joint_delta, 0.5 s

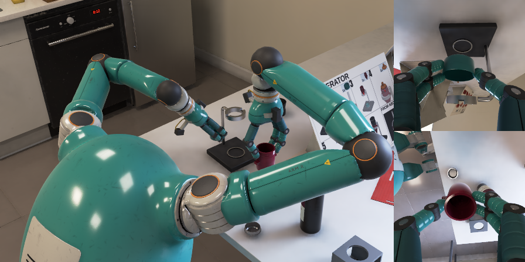R joints 130 83 -56 127 -50 106 -82, 330 -195 272, 0 0 -100, 96 -26 0, 38, tips 0 -28 145, 12 27 147, -12 28 146. L joints 108 69 -65 139 -118 82 170, 476 89 141, 59 -20 -78, 32 95 0, 43, tips 0 30 145, 12 -31 147, -12 -30 146. Torso joints 378. Base. Camera -505 -761 979, 61 58 -54, 66 -75 -6

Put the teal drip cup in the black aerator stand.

R495501498503497496499486t500519494i500486497m500483495 L354408533430358545486485t500491498i500507499m500507499 T502 B500500500
